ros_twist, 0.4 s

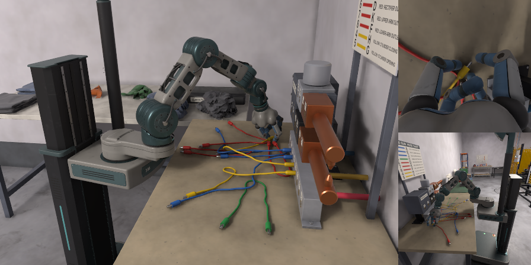R 541 405 19, 24 33 -91, 82 -58 0, 24, tips 0 -22 158, 45 0 157, 0 22 157, 23 0 98. Base. Camera 758 -962 601, -35 86 -38, 93 36 -2

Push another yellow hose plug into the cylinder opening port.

twist: {linear: {x: -0.001, y: -0.001, z: -0.001}, angular: {x: 0.00, y: 0.00, z: 0.00}}
gripper: {position: 0.026}
thumb: {thumb_x: 0.000, thumb_y: -0.003, thumb_z: 0.000}
index: {index_x: 0.000, index_y: 0.000, index_z: 0.000}
middle: {middle_x: 0.000, middle_y: 0.000, middle_z: 0.000}
ring: {ring_x: 0.000, ring_y: 0.000, ring_z: 0.000}
cmd_vel: {linear: {x: 0.000, y: 0.000}, angular: {z: 0.000}}
